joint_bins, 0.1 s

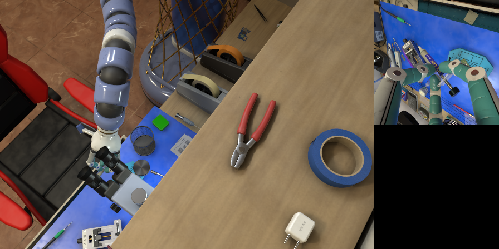R joints -16 23 -18 13 -30 -32 -125, 870 310 902, 50 9 -86, -83 34 -45, 10, tips 0 -11 144, 13 5 145, -13 5 145. Torso joints 456. Camera 971 693 1926, -33 -23 -91, -58 81 1

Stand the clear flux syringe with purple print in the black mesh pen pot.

129 129 128 129 138 124 138 0 128 128 128 128 128 128 128 128 128 128
